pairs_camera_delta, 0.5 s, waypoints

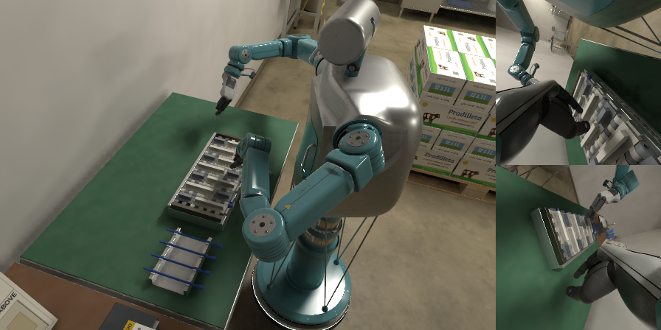R -114 -215 1392, -50 64 59, -2 67 -74, 11, tips 16 29 124, 15 65 126, 6 44 74. L -43 -10 1188, -55 50 67, -28 65 -71, 10, tips 15 -29 124, 15 -65 125, 7 -44 73. Base. Camera 911, 8 -74 -67

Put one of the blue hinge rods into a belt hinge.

R: position x=+0 y=+0 z=-1 rotation rx=+0.1 ry=+0.0 rz=+0.0 grip=+1 thumb thumb_x=-1 thumb_y=+0 thumb_z=+0 index index_x=-1 index_y=+0 index_z=-1 middle middle_x=+0 middle_y=+0 middle_z=-1 | L: position x=+0 y=+1 z=-1 rotation rx=+0.1 ry=+0.0 rz=+0.0 grip=+1 thumb thumb_x=+0 thumb_y=+0 thumb_z=+0 index index_x=+0 index_y=+0 index_z=+0 middle middle_x=-1 middle_y=+0 middle_z=+2 | base forward=-36 left=+86 turn_left=-7.8
